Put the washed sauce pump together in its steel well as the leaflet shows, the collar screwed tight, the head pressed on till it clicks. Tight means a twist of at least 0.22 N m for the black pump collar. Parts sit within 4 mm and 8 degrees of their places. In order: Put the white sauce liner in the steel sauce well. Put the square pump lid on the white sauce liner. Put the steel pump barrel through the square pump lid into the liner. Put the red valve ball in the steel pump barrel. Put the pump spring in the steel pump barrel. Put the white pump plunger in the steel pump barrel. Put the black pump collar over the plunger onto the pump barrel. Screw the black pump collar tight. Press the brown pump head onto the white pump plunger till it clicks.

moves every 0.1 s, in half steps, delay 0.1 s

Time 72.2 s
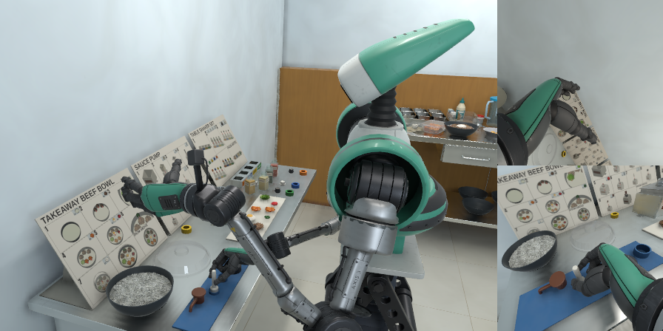C521 R477687504436567463450500587010t515529624i516563625m507544573r490540565l478539559e590655549 L450585454467490594591471530096t515512623i521394624m504394625r487393622l472396602e543648407

hold
Rt500505500i500494500
hold
Rt500505500i501493500
Rt500505500i501493500
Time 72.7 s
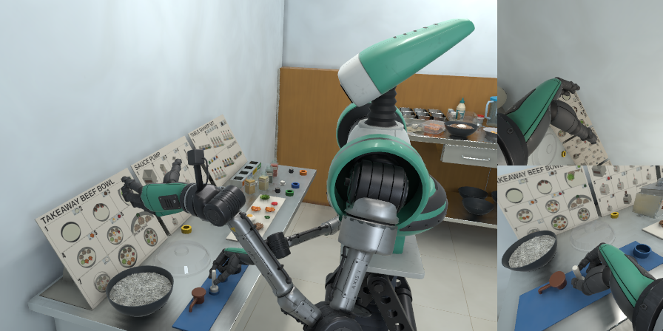C521 R477687504436567463450500587005t515532625i515561626m507544575r490540566l478539560e590655549 L450585454467490594591471530096t515512623i521394624m504394625r487393622l472396602e543648406

Rt500505500i501494500
Rt500502499i500497499
Rt500506498i501493497m500500498r500500498l501500499
Rt500508497i501492497m500500497r500500497l501500497
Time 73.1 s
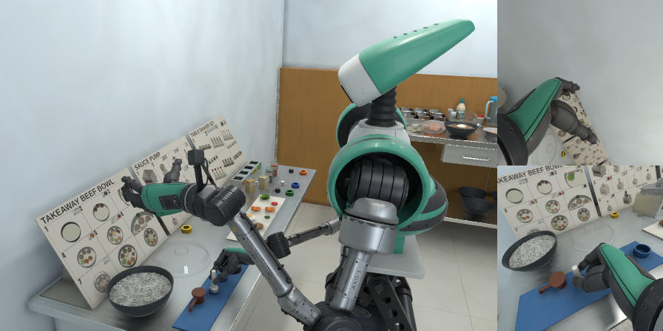C521 R477687504436567463450500587002t515533625i516558626m507544575r490540566l478539560e590655549 L450585454467490594591471530096t515512623i521394624m504394625r487393622l472396602e543648406

Rt500509497i501492497m500500497r500500497
Rm500500497r500500497l501500497
Rt501508498m500500497r500500497
Rm500500497r500500497l500500498
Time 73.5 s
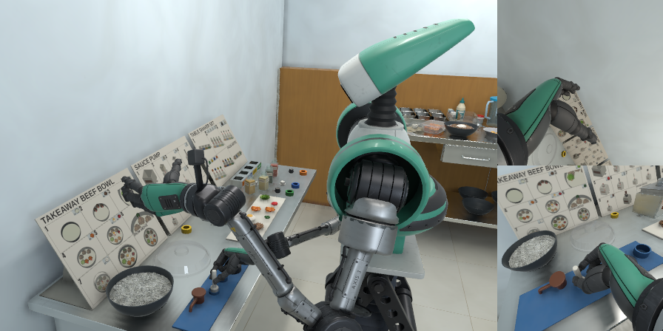C521 R477687504436567463450500587001t515534624i516557626m507544571r490540563l479539557e590655549 L450585454467490594591471530096t515512623i521394624m504394625r487393622l472396602e543648406

Rm500500497r500500497l500500498
R501486502
R501464504m500500497r500501498l500501498
R500450521500502500500
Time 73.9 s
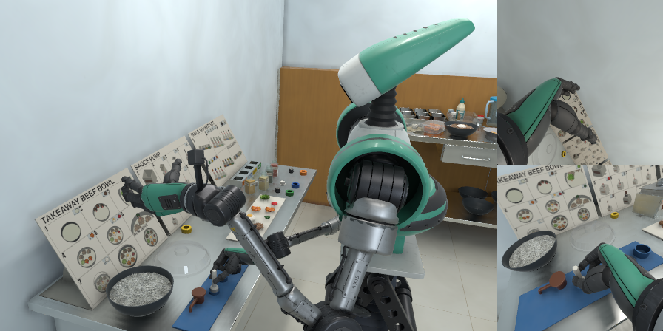C521 R477685505436567463450500587001t515534624i516557625m507544567r490540559l479539554e590655549 L450585454467490594591471530096t515512623i521394624m504394625r487393622l472396602e543648406

R498446549500506500500
R498450576500508500500m500501499r500501499l500501499
R499458596500510500500e512488550
R499466605500512500500e512484556
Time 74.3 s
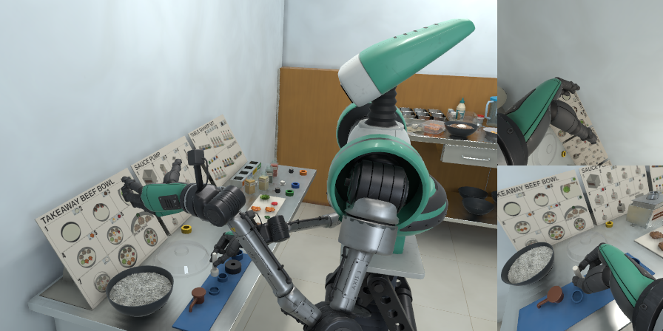C521 R477676514434567466453500588001t515534624i516557625m507544565r490541558l479540553e592654553 L450585454467490594591471529096t515512623i521394624m504394625r487393622l472396602e543648406

R498470608500512500500e512484553
R498474608500512500500e515482551
R498474608500512500500e514482549
R498472608500512500500e512478548
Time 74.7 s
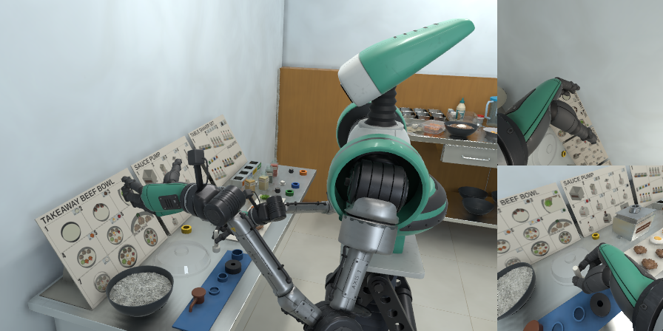C521 R477669536432567471461500592002t515534624i516557625m507545565r490542558l478541552e595651565 L450585454467490594591471529096t515512623i521394624m504394625r487393622l472396602e543648407

R498472608500512500500e513478545
R498472608500512500500e510476545
R498472608500512500500e508474543
R498474608502512499500e507474542
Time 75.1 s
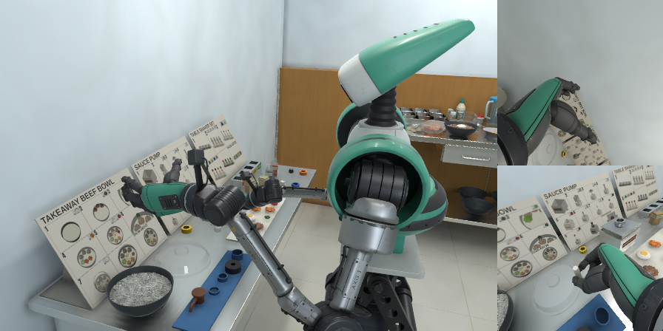C521 R477663561429567477469500595002t515534624i516557625m507545565r490542558l478541552e598645577 L450585454467490594591471529096t515512623i521394624m504394625r487393622l472396602e543648407

R498472608502512499500e507472539
R498472608501512502500e506472537
R498472608501514502500e505472536
R498474608500514500500e501472534
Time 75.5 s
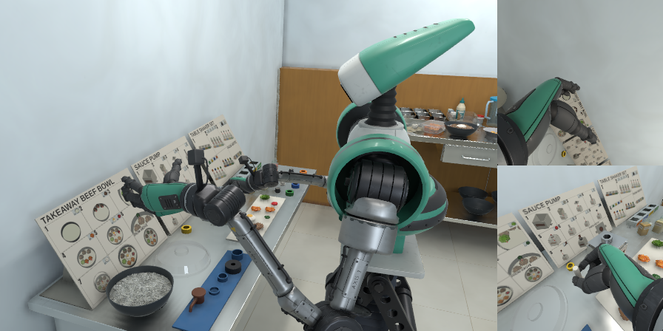C521 R476657584428567483477499597002t515534624i516557625m507545565r490542558l478541552e599639585 L450585454467490594591471530096t515512623i521394624m504394625r487393622l472396602e543648407

R498472608500512500500
R498472608500512500500
R498474608500512500500
R499480605500512500500e491474526
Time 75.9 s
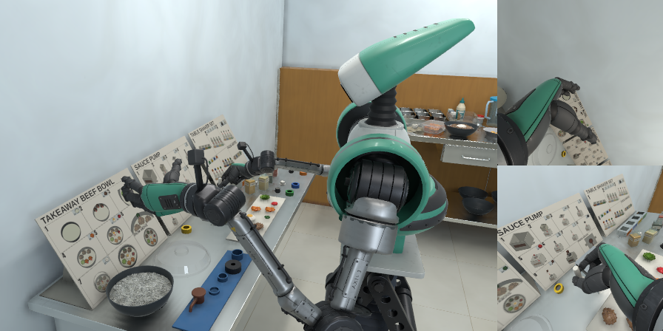C521 R476651606427567489486500599002t515534624i516557625m507545565r490542558l478541552e599633591 L450585454467490594591471530096t515512623i521394624m504394625r487393622l472396602e543648407

R499490599502512499500e491476524
R500504579502510499500
R499518551
R500522521
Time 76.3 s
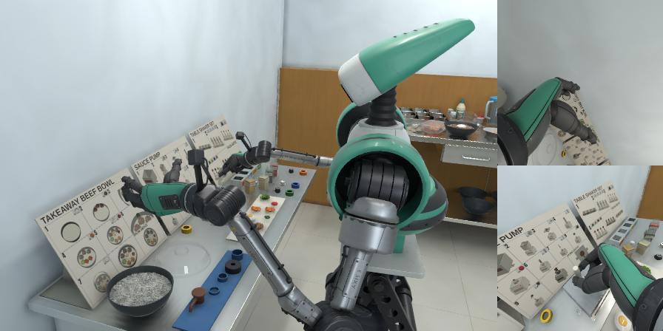C521 R475651625426568495492500600002t515534624i516557625m507545565r490542558l478541552e597630594 L450585454467491594591471530096t515512623i521394624m504394625r487393622l472396602e543647407

R500514506
R501504502500502500500
R502500499
hold
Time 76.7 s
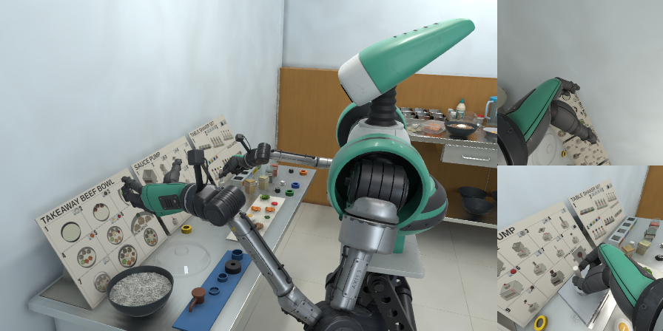C521 R475653627426568495493500600002t515534624i516557625m507545565r490542558l478541552e597631593 L450585454467490594591471530096t515512623i521394624m504394625r487393622l472396602e543647407

R500502500
R500506500
R499510498
R499512498
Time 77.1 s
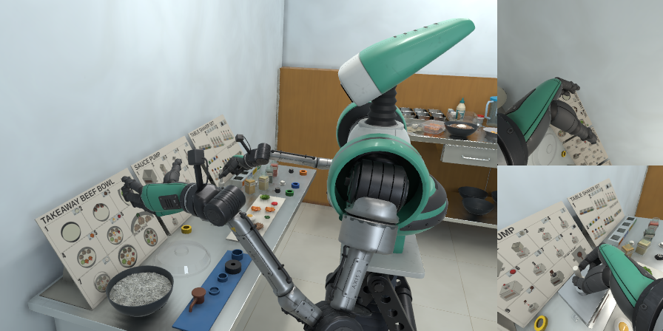C521 R475654627426568495493500600002t515534624i516557625m507545565r490542558l478541552e597631593 L450585454467490594591471530096t515512623i521394624m504394625r487393622l472396602e543647407

R500510500501500502500
R500510500
R500512500
R500512500
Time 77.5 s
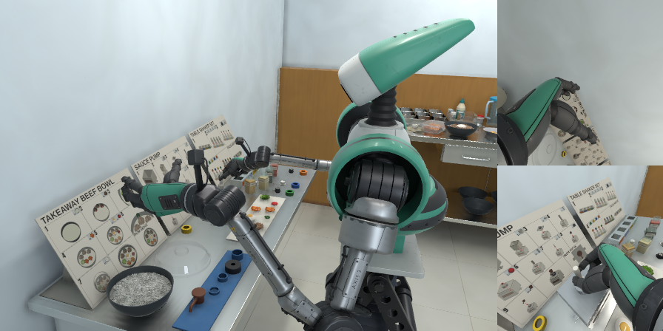C521 R475656627426567496493499600002t515534624i516557625m507545565r490542558l478541552e597632592 L450585454467490594591471530096t515512623i521394624m504394625r487393622l472396602e543647407

R500512500
R502512499
R502512499t502508498i501493498r499501500
R500512500
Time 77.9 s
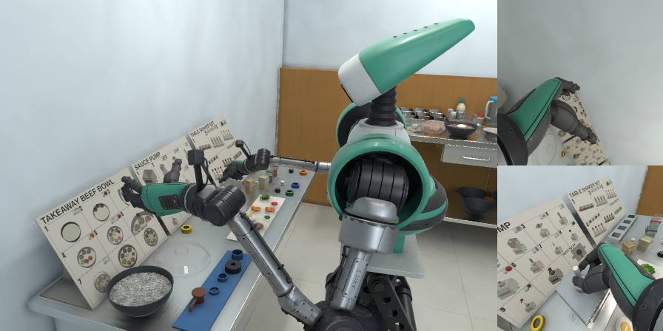C521 R475659627426567496493499600002t515534624i516557625m507545565r490542558l478541552e597633591 L450585454467490594591471530096t515512623i521394624m504394625r487393622l472396602e543647407

R500512500
R500510500
R500512500
R500512500
